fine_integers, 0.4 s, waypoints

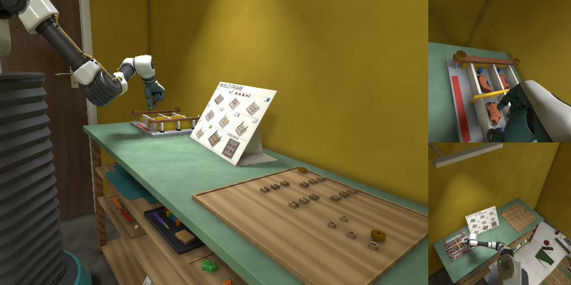R 489 -404 914, 0 0 -100, 100 -9 0, 22, tips 15 21 124, 15 72 125, 7 43 74, -10 40 66, -22 40 59. Base. Camera -819 -844 1126, 96 10 -27, 11 -99 5
48850,-40405,91368,23229,21138,-69,2182,1476,2075,12411,1523,7210,12531,653,4303,7379,-1000,4022,6598,-2177,3958,5940,0,0,0

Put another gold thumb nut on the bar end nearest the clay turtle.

48872,-40109,91536,23211,21122,-54,2183,1489,2007,12408,1553,7173,12531,577,4357,7319,-1002,4027,6569,-2133,3955,5874,-3638,-5848,-480
